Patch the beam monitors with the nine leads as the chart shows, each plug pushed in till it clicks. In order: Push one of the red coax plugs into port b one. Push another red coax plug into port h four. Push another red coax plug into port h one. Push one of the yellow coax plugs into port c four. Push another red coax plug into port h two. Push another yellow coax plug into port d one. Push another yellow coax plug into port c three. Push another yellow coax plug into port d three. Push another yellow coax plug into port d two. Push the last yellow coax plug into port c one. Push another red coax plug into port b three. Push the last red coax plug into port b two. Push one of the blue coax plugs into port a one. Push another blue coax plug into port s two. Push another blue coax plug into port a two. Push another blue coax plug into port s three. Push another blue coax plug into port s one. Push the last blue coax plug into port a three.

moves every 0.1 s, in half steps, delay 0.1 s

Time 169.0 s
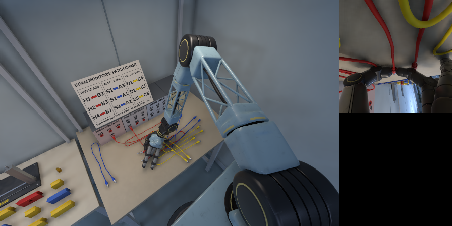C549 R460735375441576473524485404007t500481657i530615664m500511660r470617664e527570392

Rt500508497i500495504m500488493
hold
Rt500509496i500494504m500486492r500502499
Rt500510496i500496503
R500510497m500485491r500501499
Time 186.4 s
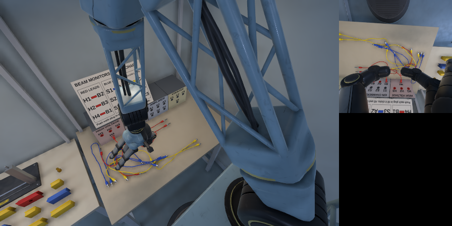C549 R470661341495600505420499441024t500476658i530625657m500522660r470625657e494484308

R517494494
hold
hold
hold
hold
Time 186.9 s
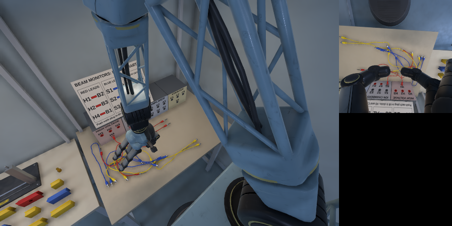C549 R471661341496600504420499441024t500476658i530625657m500522660r470625657e495483307

hold
hold
R486512506499500499500t500499500
R468528513t500496500m500504500
R439552522499500499500t500492501m500507500
R418570529499500499500t500489502m500510500
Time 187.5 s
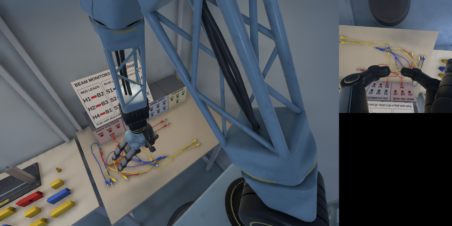C549 R465666343497600503419500441029t500473658i530625657m500525660r470625657e488488309

R404582532497500497500t500488504m500511504
R398586532t500488509m500512509e408592525
R397588533497500500500t500489512m500511513e412596520
R403584533497500500500t500488514m500507512e424596520
R411574530t500488510m500511509
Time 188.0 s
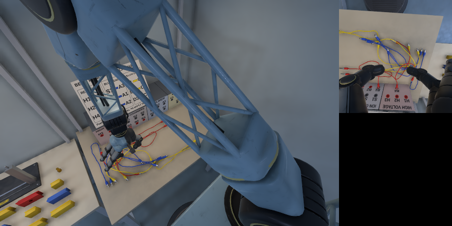C549 R440688351500600500419500441064t500455670i530625657m500543673r470625657e465512315

R425562524499500501500t500488506m500511505
R445544516t500489501m500513502
R463528512t500489500m500512501
R482512507t500489499m500512500
Rt500489500m500512500
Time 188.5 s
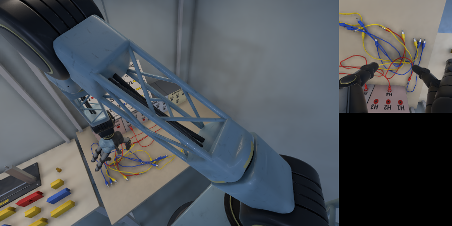C549 R428699355500600499419500441097t500439676i530625657m500559678r470625657e457525317

Rt500489500m500511500
Rt500488500m500511500
R500500500t500487500m500511500
Rt500489500
hold
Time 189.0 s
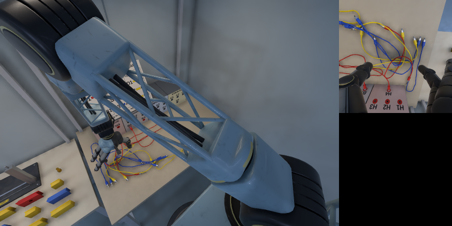C549 R427699355500600500419499441133t500421676i530625657m500577678r470625657e457525317

Rt500498500
hold
hold
hold
hold
Rt500501500
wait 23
Rt500502500m500498500
Rt500506500m500494500
Rt500509500m500491500
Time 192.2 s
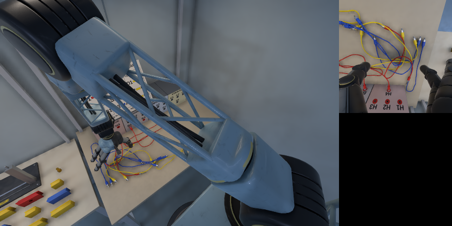C549 R427699355500600500419499441133t500421676i530625657m500577678r470625657e457525317

Rt500510500m500490500
Rt500508500m500489500
Rt500506500m500489500
Rt500505500m500489500
Rt500506500m500489500
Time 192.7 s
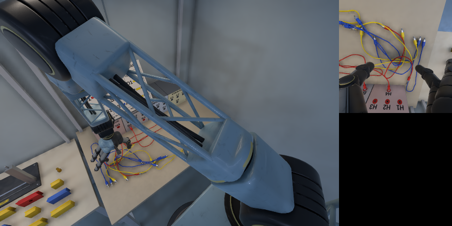C549 R427699355500600500419499441107t500432677i530625657m500561678r470625657e457525317

Rt500508500m500489500
Rt500509499m500488497
Rt500509499m500488492
Rt500509500m500489488
Rt500509500m500490485
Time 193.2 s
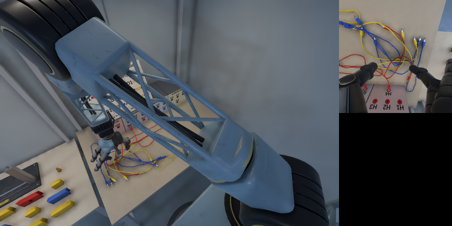C549 R427699355500600500419499441078t500442676i530625657m500543673r470625657e457525317

Rt500509499m500490489
Rt500509494m500490494
Rt500510489m500490498
Rt500511485m500494499
Rt500511487m500495500
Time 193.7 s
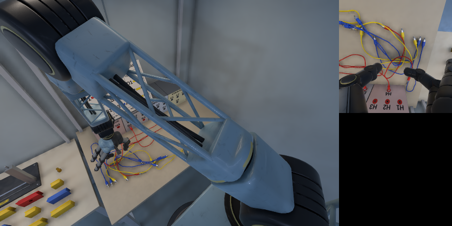C549 R427699355500600500419499441045t500459666i530625657m500526660r470625657e457524317

Rt500510491m500496500
Rt500508496
Rt500506499
Rt500505501
Rt500506501
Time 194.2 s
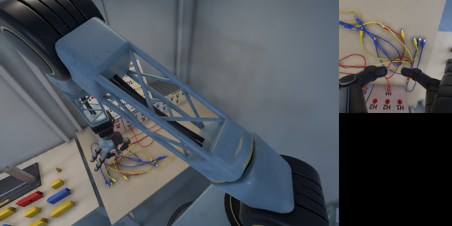C549 R427699355500600500419499441029t500471657i530625657m500523660r470625657e457525317

Rt500503499i500499501m500496498r500499501
Rt500501500i500499500m500500501r500500501
Ri500499500m500499500
Rt500504499i500497502m500494498r500496503
Rt500502500i500502499m500501500r500499500
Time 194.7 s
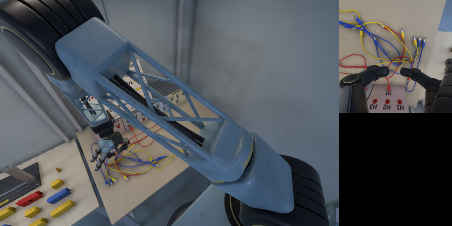C549 R427699355500600500419499441025t500473658i530623658m500521660r470624657e457525317

Ri500501500r500502498
Ri500502499r500505496
hold
Rr500504496
Rr500502498
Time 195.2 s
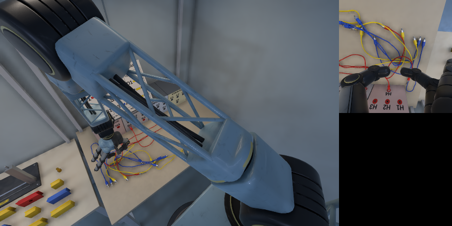C549 R427699355500600500419499441023t500475658i530625657m500522660r470623658e457525317

hold
hold
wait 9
R483504506501500501500
R462510516504500504500
R432520529511498511500
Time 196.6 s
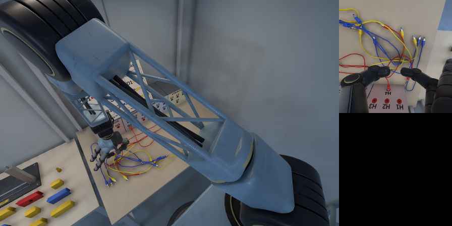C549 R422700357498600502419499441024t500475657i530625657m500522660r470625657e456526317

R410526540517498520500
R394530544521498527500
R390530549523498531500
R401528543521498527500
R420524536516498521500
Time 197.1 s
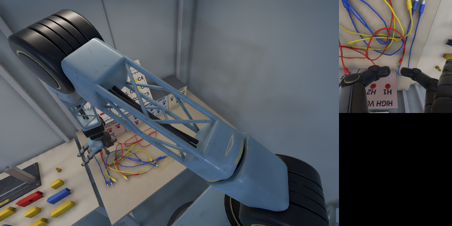C549 R397707369478596518421493439024t500475657i530625657m500522660r470625657e452537321

R441516523511498514500
R460510514507498510500
R479504507
hold
hold
